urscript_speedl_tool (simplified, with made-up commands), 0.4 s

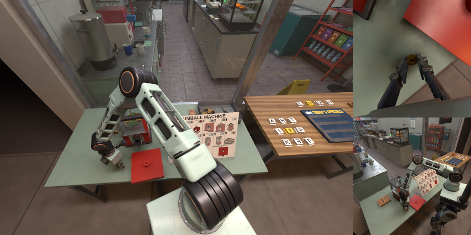R -340 799 315, 0 100 0, 87 0 -49, 25. Base. Camera 823, 0 75 66, 100 0 0

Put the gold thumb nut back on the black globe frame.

speedl(in_tool([0.000, 0.000, -0.055, 0.00, 0.00, 0.00]), a=5)
rq_move(255)
set_base([0.000, 0.000, 0.000])
